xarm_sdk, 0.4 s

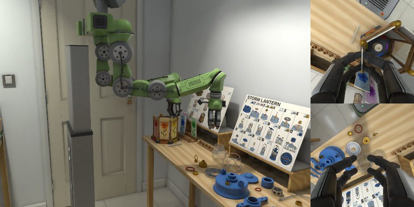R 522 -388 1051, 1 3 -100, 49 87 3, 24, tips 19 -20 146, 18 20 146, -18 20 146, -18 -20 146. L 536 76 989, 1 -5 -100, -47 88 -4, 0, tips 18 5 145, 18 -6 146, -18 -6 145, -18 6 145. Base. Camera -288 -1466 1431, 39 90 -20, 92 -40 2
right.set_servo_cartesian([521.6, -388.3, 1050.7, 178.3, -0.3, 150.4])
right.set_gripper_position(159)
right.move_thumb(18.7, -19.6, 146.2)
right.move_index(18.4, 20.0, 146.3)
right.move_middle(-18.4, 20.0, 146.2)
right.move_ring(-18.4, -20.4, 146.2)
left.set_servo_cartesian([536.3, 75.9, 988.9, -177.5, -1.0, -151.7])
left.set_gripper_position(0)
left.move_thumb(18.4, 5.5, 145.1)
left.move_index(18.4, -6.2, 145.9)
left.move_middle(-18.4, -6.3, 145.2)
left.move_ring(-18.4, 5.7, 145.2)
base.move(0.0, 0.0, 0.0)

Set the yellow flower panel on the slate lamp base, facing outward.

right.set_servo_cartesian([521.5, -388.0, 1050.9, 178.3, -0.3, 150.4])
right.set_gripper_position(161)
right.move_thumb(18.7, -19.7, 145.9)
right.move_middle(-18.4, 21.0, 146.1)
right.move_ring(-18.4, -20.5, 146.1)
left.set_servo_cartesian([536.0, 76.1, 979.8, -177.4, -1.0, -151.7])
left.move_thumb(18.4, -24.5, 123.4)
left.move_index(18.4, 37.8, 108.5)
left.move_middle(-18.4, 35.1, 112.4)
left.move_ring(-18.4, -34.9, 113.7)
